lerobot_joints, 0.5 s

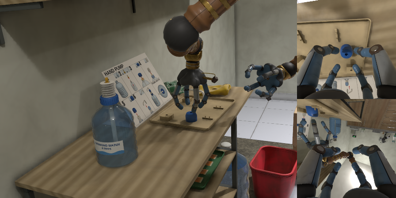R joints -64 -47 24 102 146 -48 172, 323 -60 164, 28 96 3, -76 20 62, 60, tips 0 -40 179, 40 0 179, 0 39 179, -40 0 179. L joints 40 55 -112 101 45 -77 28, 569 72 79, 11 1 -99, -70 71 -7, 70, tips 0 45 179, 44 0 179, 0 -45 179, -45 0 179. Torso joints 557. Camera -125 1329 615, 56 -76 -32, -82 -56 -10
{"right_j1.pos": -64.4, "right_j2.pos": -46.9, "right_j3.pos": 24.1, "right_j4.pos": 101.8, "right_j5.pos": 146.1, "right_j6.pos": -48.1, "right_j7.pos": 172.5, "right_grip.pos": 31, "right_thumb_x.pos": 0.0, "right_thumb_y.pos": -39.8, "right_thumb_z.pos": 178.9, "right_index_x.pos": 39.7, "right_index_y.pos": 0.0, "right_index_z.pos": 178.6, "right_middle_x.pos": 0.1, "right_middle_y.pos": 39.4, "right_middle_z.pos": 179.1, "right_ring_x.pos": -39.8, "right_ring_y.pos": -0.3, "right_ring_z.pos": 179.0, "left_j1.pos": 39.6, "left_j2.pos": 55.3, "left_j3.pos": -111.8, "left_j4.pos": 100.6, "left_j5.pos": 44.8, "left_j6.pos": -77.4, "left_j7.pos": 28.3, "left_grip.pos": 36, "left_thumb_x.pos": 0.0, "left_thumb_y.pos": 44.8, "left_thumb_z.pos": 178.7, "left_index_x.pos": 44.4, "left_index_y.pos": 0.0, "left_index_z.pos": 179.1, "left_middle_x.pos": 0.2, "left_middle_y.pos": -44.7, "left_middle_z.pos": 179.1, "left_ring_x.pos": -44.7, "left_ring_y.pos": -0.2, "left_ring_z.pos": 178.7, "t1.pos": 557.4}

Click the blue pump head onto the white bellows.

{"right_j1.pos": -64.4, "right_j2.pos": -46.9, "right_j3.pos": 24.1, "right_j4.pos": 101.8, "right_j5.pos": 146.1, "right_j6.pos": -48.1, "right_j7.pos": 172.5, "right_grip.pos": 30, "right_thumb_x.pos": 0.0, "right_thumb_y.pos": -39.8, "right_thumb_z.pos": 178.9, "right_index_x.pos": 40.0, "right_index_y.pos": 0.5, "right_index_z.pos": 178.7, "right_middle_x.pos": 0.2, "right_middle_y.pos": 39.0, "right_middle_z.pos": 179.0, "right_ring_x.pos": -39.9, "right_ring_y.pos": -0.2, "right_ring_z.pos": 178.7, "left_j1.pos": 40.6, "left_j2.pos": 52.8, "left_j3.pos": -110.6, "left_j4.pos": 99.8, "left_j5.pos": 43.2, "left_j6.pos": -78.5, "left_j7.pos": 34.1, "left_grip.pos": 36, "left_thumb_x.pos": 0.0, "left_thumb_y.pos": 45.0, "left_thumb_z.pos": 179.3, "left_index_x.pos": 44.3, "left_index_y.pos": 0.0, "left_index_z.pos": 179.3, "left_middle_x.pos": 0.2, "left_middle_y.pos": -45.1, "left_middle_z.pos": 179.2, "left_ring_x.pos": -45.2, "left_ring_y.pos": -0.2, "left_ring_z.pos": 179.1, "t1.pos": 557.4}
